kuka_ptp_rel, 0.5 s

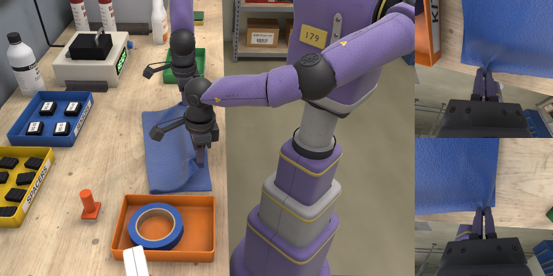R joints -53 115 0 117 73 -33 81, 223 -311 64, 0 0 -100, -53 -85 0, 4. L joints 71 -15 -99 46 77 -73 33, 353 -109 65, 1 0 -100, -53 -85 0, 4. Torso joints 512. Camera 754 334 631, -53 -55 -65, -72 69 0

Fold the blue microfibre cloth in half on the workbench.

R: PTP_REL {A1 -8.45, A2 -0.64, A3 7.30, A4 3.77, A5 -11.04, A6 -3.24, A7 15.28}
R: GRIP(39.9)
L: PTP_REL {A1 -1.14, A2 3.25, A3 -0.86, A4 3.64, A5 -0.88, A6 1.05, A7 -2.44}
L: GRIP(40.0)
